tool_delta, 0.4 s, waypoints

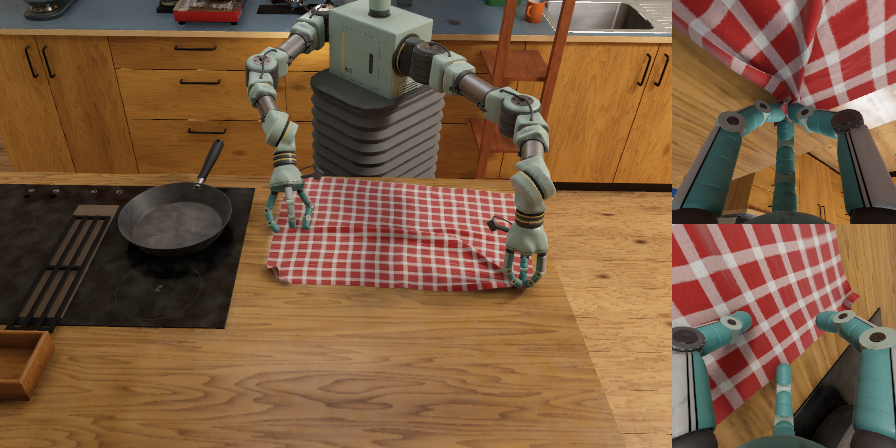R -108 951 1210, 11 71 -70, -80 -35 -49, 70, tips 0 -43 147, 37 21 147, -37 21 146. L 428 952 1006, 5 98 -20, 29 18 94, 1, tips 0 12 144, 8 -2 145, -6 -2 146. Camera 980, 0 62 79, 100 -1 0

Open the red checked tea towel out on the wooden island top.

R500502502499500499499t500500500i500500500m500500500 L500500500499500500533t500477484i469516471m533517469
